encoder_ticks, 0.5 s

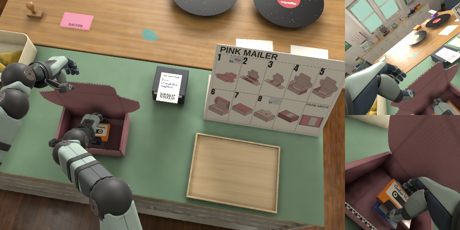R joints 124 -12 40 77 44 -7 8, 599 13 53, 0 0 -100, 99 -11 0, 58, tips 12 3 105, 18 74 105, 3 74 105, -10 75 102. L joints 132 -4 39 42 36 -46 -17, 667 21 294, -2 -24 -97, -100 10 0, 35, tips 13 -16 105, 18 -63 105, 3 -63 105, -10 -64 102. Torso joints 617. Base. Camera 224 -263 1100, 38 0 -92, 1 -100 1
3458,1913,2502,2927,2552,1967,2140,58,12,3,105,18,74,105,3,74,105,-10,75,102,3553,1997,2490,2523,2458,1521,1859,35,13,-16,105,18,-63,105,3,-63,105,-10,-64,102,617,0,0,2048

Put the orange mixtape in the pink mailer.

3455,1913,2501,2927,2550,1970,2141,44,13,28,102,17,60,104,3,67,105,-11,72,102,3553,2000,2494,2532,2459,1529,1859,35,13,-15,105,18,-64,105,3,-63,105,-11,-63,102,617,0,0,2048
